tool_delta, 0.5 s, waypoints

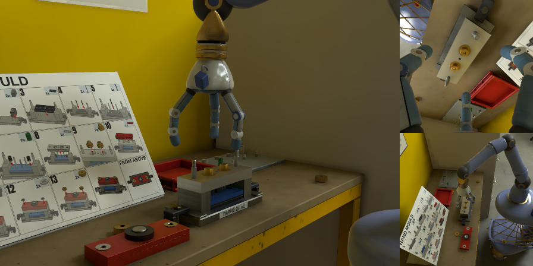R 18 149 852, -2 100 0, -76 -2 66, 113, tips 0 -64 147, 55 33 146, -56 32 146. Base. Camera 295, 0 16 99, 100 -1 0

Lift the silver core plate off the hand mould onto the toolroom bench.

R481503508500499500500t500500500i500500500m500500500 B500500500
